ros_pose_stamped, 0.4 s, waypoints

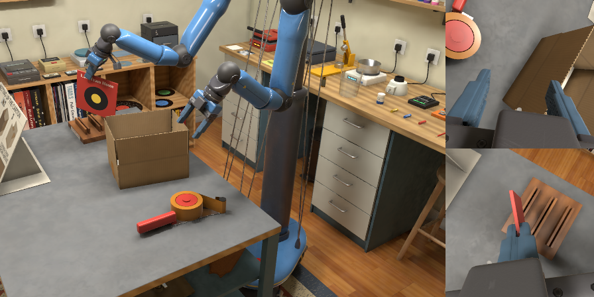R 654 -341 295, 31 -46 -83, -75 -66 9, 3. L 509 235 270, 53 -21 -82, 23 -90 38, 70. Base. Camera 1163 1430 931, -49 -73 -48, -84 54 3
right_pose: {position: {x: 0.6545, y: -0.3406, z: 0.2948}, orientation: {x: 0.878, y: -0.382, z: 0.242, w: 0.157}}
right_gripper: {position: 0.0029}
left_pose: {position: {x: 0.5088, y: 0.2353, z: 0.2704}, orientation: {x: 0.940, y: 0.165, z: 0.256, w: 0.156}}
left_gripper: {position: 0.0697}
base: {forward: 0.0000, left: 0.0000, turn_left: 0.000}

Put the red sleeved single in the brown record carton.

right_pose: {position: {x: 0.6371, y: -0.2600, z: 0.3202}, orientation: {x: 0.929, y: -0.157, z: 0.293, w: 0.164}}
right_gripper: {position: 0.0004}
left_pose: {position: {x: 0.5085, y: 0.2354, z: 0.2705}, orientation: {x: 0.939, y: 0.165, z: 0.257, w: 0.156}}
base: {forward: -0.0001, left: 0.0001, turn_left: 0.000}
